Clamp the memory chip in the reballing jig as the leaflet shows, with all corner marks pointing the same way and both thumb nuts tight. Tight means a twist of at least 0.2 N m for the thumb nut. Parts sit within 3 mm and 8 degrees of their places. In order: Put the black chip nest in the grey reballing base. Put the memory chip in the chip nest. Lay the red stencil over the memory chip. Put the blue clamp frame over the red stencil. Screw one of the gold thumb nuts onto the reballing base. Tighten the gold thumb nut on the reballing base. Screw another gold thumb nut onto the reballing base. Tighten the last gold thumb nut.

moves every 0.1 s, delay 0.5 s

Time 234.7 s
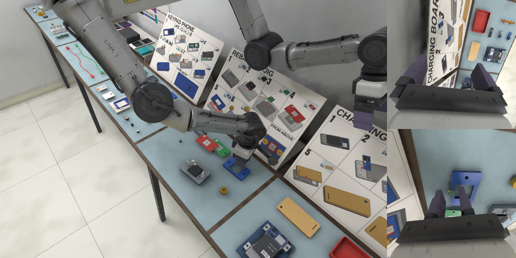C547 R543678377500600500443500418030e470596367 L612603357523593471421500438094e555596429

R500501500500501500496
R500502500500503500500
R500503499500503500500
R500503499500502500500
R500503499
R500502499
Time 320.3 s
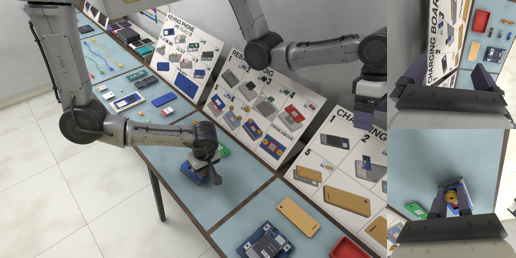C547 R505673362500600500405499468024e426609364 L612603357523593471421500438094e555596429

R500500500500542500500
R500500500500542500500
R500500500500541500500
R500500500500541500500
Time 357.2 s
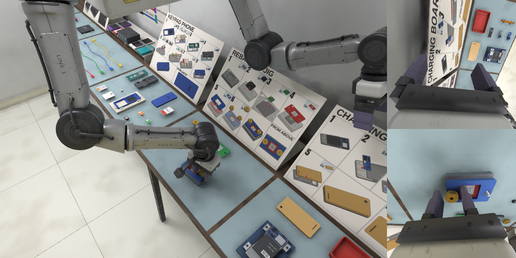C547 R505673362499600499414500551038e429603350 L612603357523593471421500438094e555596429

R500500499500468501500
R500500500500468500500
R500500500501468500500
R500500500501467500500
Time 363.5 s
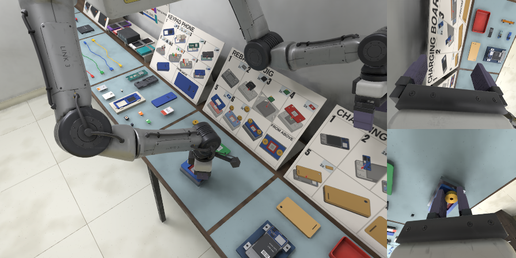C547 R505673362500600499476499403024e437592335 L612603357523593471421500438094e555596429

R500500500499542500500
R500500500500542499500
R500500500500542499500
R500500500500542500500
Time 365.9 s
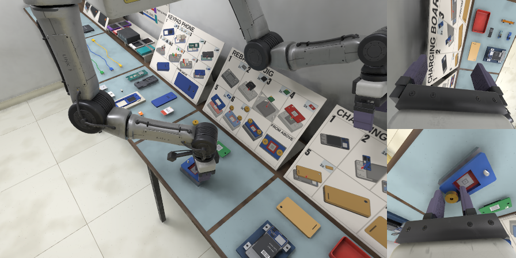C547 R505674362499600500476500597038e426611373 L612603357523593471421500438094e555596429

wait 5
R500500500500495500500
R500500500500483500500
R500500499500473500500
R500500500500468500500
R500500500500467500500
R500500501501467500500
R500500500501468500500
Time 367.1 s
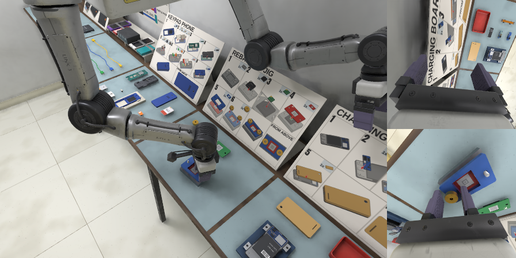C547 R505674362499600500462500592038e426611372 L612603357523593471421500438094e555596429

R500500500500468500500
R501500500500468500500
R500500500500467501500
R500500500501467500500
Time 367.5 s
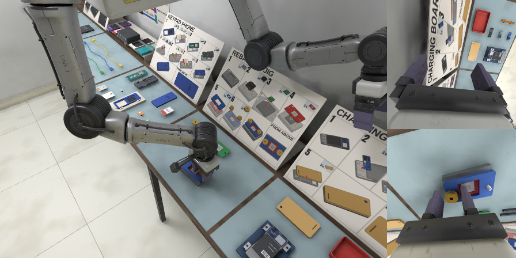C547 R505674362499600499428500569038e426609365 L612603357523593471421500438094e555596429

R500500500501468500500
R500500500500468500500
R500499501500468500500
R500499500500468500500
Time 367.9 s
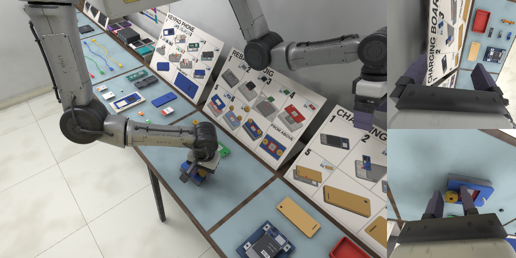C547 R505674362499600499405499530038e427607359 L612603357523593471421500438094e555596429

R500500500501467500500
R500500499501467500500
R501500500500468500500
R501500500500468501500
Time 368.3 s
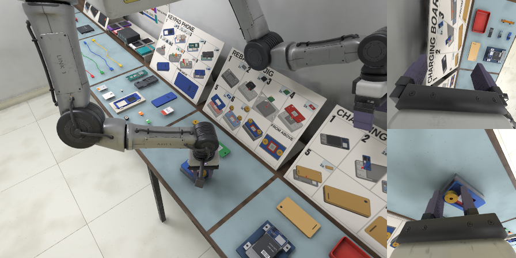C547 R505674362499600499401499484038e428604353 L612603357523593471421500438094e555596429

R501500500500468501500
R500500499500467500500
R499500500501467500500
R500500500501468500500
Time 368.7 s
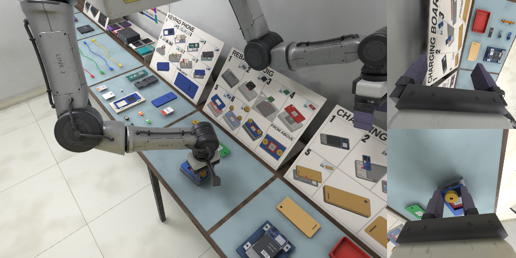C547 R505674362500600499419499441038e429601347 L612603357523593471421500438094e555596429

R501500500500468500500
R501500500500467500500
R500500500500467500500
R500500500501468500500
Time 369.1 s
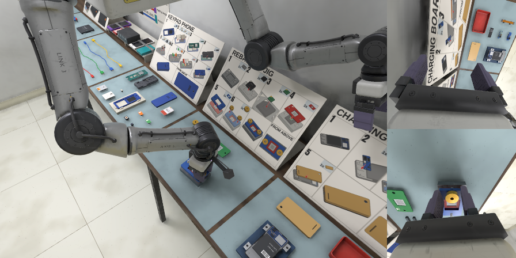C547 R505674362500600499454499411038e432598342 L612603357523593471421500438094e555596429

R500499500501473500500
R500499500500484500500
hold
hold
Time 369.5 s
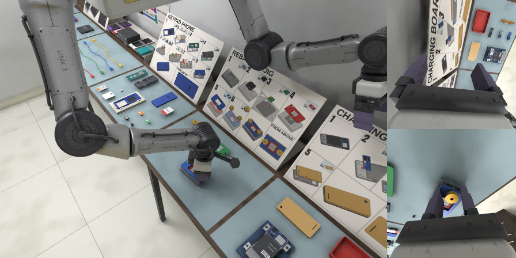C547 R505674362500600499505499400038e435594338 L612603357523593471421500438094e555596429

hold
hold
R499500500
hold
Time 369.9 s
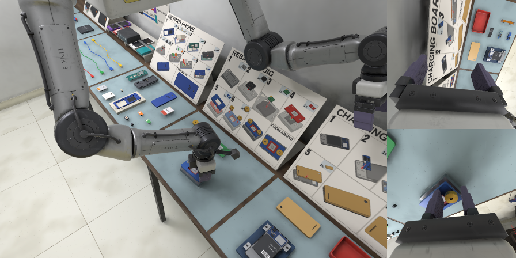C547 R505673362500600500525499403038e436592336 L612603357523593471421500438094e555596429

hold
hold
R501500500500500500497
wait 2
R500500500
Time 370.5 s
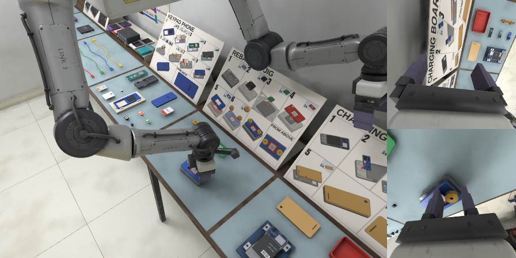C547 R505673362500600500524499403038e436592336 L612603357523593471421500438094e555596429

R499500500500500500497
R499500500500500500497
R500500500500500500497
R500500500500500500497
R500500500500500500497
R500500500500500500497
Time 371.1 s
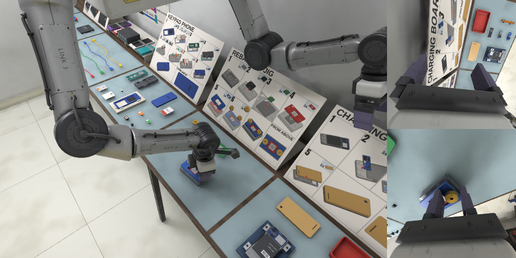C547 R505673362500600500524499403034e436592336 L612603357523593471421500438094e555596429

R500500500500500500497
R500500500500500500497
R500500500500500500497
hold
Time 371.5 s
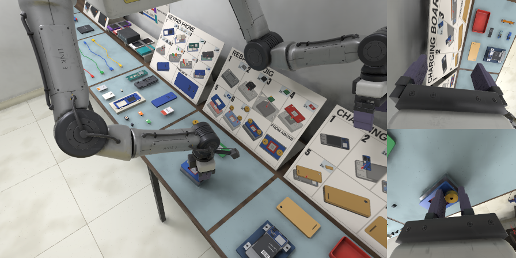C547 R505673362500600500524499403028e436592336 L612603357523593471421500438094e555596429

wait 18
R500500500500506500500
R500500501500522500500
R500500501500535500500
R500500501500541500500
R500500500500542500500
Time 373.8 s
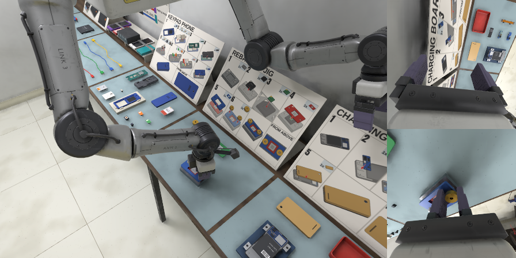C547 R505673362500600500524500403024e436592336 L612603357523593471421500438094e555596429

R500500500500543500500
R500500500500543500500
R500500500500542500500
R500500500500542500500
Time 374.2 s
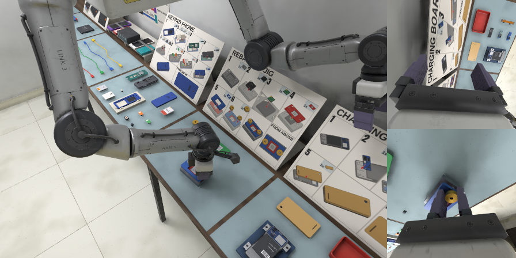C547 R505673362500600499484499401024e433596340 L612603357523593471421500438094e555596429

R500500499499542500500
R500500499499542500500
R500500499500542500500
R500500499500542500500
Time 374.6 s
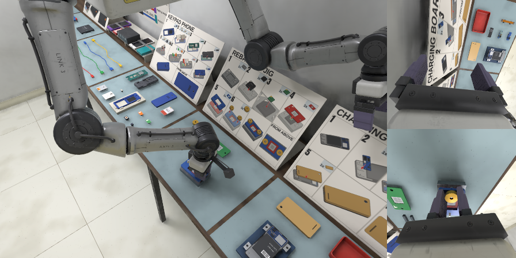C547 R505673362500600499436499423024e429601347 L612603357523593471421500438094e555596429

R500500499500542500500
R500500499499542500500
R500500499499542500500
R500500500499542500500
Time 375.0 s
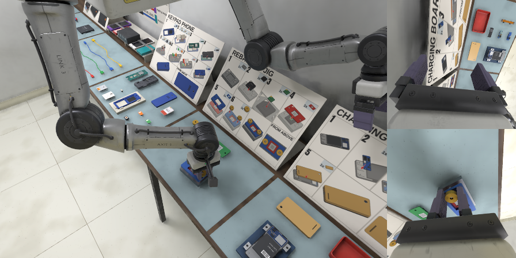C547 R505673362499600499404499473024e427606356 L612603358523593471421500438094e555596429

R501500500500542500500
R500500500500542500500
R500500500500542499500
R500500500499541500500
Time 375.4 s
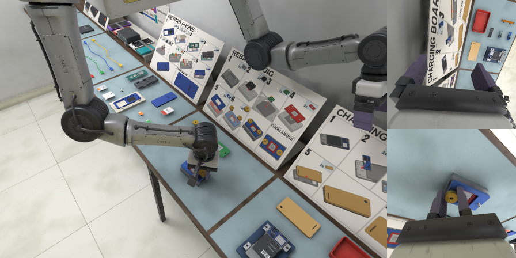C547 R505673362499600499405499532024e426609367 L612603358523593471421500438094e555596429

R500500500499535500500
R500500500500520500500
R500500500500507500500
hold
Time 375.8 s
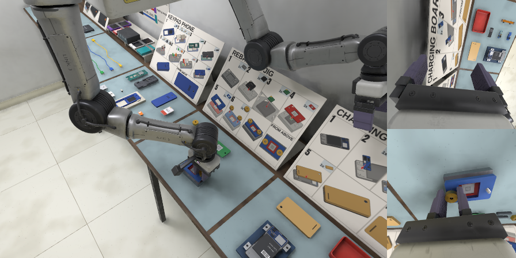C547 R505674361498600500440499580024e427612378 L612603358523593471421500438094e555596429

hold
R500500500500500500514
hold
hold
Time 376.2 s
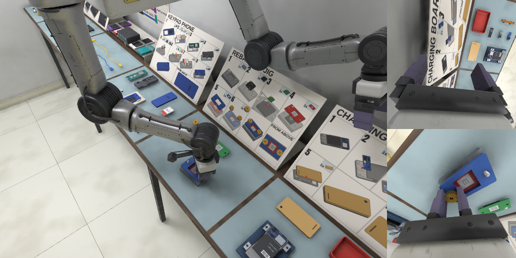C547 R505674361498600500476499597024e429613385 L612603357523593471421500438094e555596429

hold
hold
hold
hold
hold
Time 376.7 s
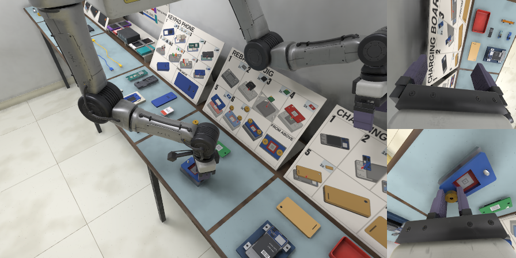C547 R505674361498600500476500597030e429613385 L612603357523593471421500438094e555596429

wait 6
R500500500500495500500
R500500500500483500500
R500500500500473500500
R500500500500468500500
R500500500501467500500
R500500500501467500500
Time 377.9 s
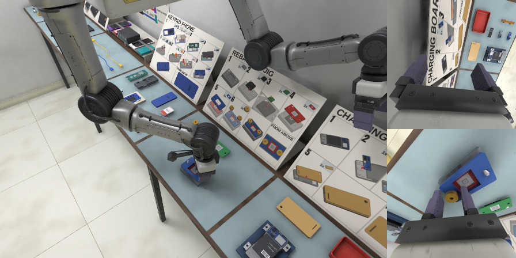C547 R505674362498600500474500597038e429613385 L612603357523593471421500438094e555596429

R500500499500468500500
R500500500500468500500
R500500500501467500500
R500500500501467500500
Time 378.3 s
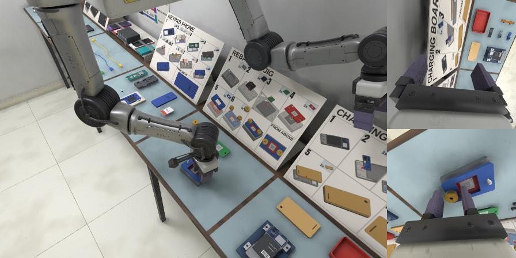C547 R505674362498600499442500581038e427612378 L612603357523593471421500438094e555596429

R500500500500468500500
R500500501500468500500
R500500500500468500500
R500499500501468500500
